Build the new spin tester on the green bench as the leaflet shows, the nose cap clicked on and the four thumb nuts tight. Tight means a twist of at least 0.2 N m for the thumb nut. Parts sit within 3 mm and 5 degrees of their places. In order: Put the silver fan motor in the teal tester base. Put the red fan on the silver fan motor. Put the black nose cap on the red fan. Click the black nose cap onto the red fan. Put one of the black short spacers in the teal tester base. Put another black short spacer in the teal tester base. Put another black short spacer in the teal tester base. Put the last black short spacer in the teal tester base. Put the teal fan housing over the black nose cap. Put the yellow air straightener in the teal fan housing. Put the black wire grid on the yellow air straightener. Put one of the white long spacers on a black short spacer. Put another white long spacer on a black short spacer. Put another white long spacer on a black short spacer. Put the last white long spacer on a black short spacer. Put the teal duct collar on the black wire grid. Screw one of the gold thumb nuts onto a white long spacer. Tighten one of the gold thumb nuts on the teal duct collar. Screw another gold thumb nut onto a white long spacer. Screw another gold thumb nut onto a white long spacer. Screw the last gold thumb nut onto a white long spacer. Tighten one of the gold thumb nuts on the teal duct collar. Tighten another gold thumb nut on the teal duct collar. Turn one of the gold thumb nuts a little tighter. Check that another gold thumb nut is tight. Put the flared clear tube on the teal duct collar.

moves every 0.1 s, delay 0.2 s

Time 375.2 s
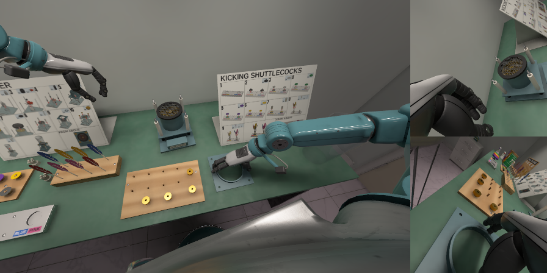C553 R527626306501600500400501496096t517483621i523624614m504619623e615549297 L410567344500600500444500417019t515470625i521436626m504436625e392548261 E481553

Rt501499500
Rt498501500m500498501
hold
Rt499501500
Rt501500500m499500500
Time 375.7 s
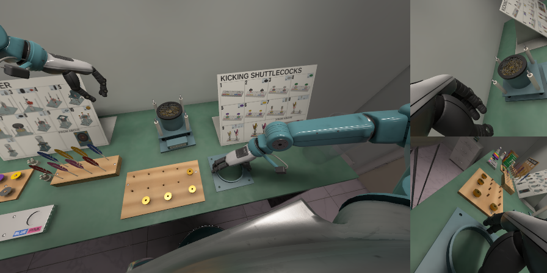C553 R527626306501600500400501496096t516482620i523624614m504618624e615549297 L410567344500600500444500417019t515470625i521436626m504436625e392548261 E481553

Rm499501499
Rt501499500
Rt500499500m500501499
Rt499500500m501500500
Rt498501500
hold
Rt501503501
Rt502500500m500499500
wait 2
Rm500499501
Rt500499500
hold
Rt499500500
Rt498501500
Rm499499500
Rt500501500
Rt501500500
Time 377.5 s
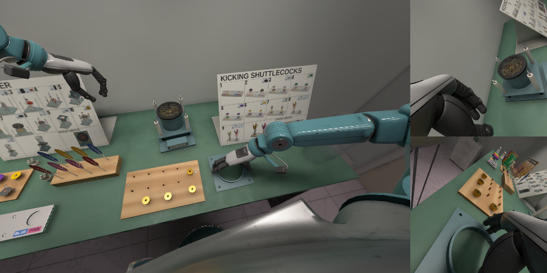C553 R527626306501600500400501496096t515483621i523624614m504618624e615549297 L410567344500600500444500417019t515470625i521436626m504436625e392548261 E481553

Rt501499500
Rt501499500m501500500
Rt500499500
Rt499501500m502500500
Rt498501500
Rt499501500m501501500
Rt501500500m499500500
hold
Rt501499500
hold
hold
Rt499501500
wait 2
Rt501499500
hold
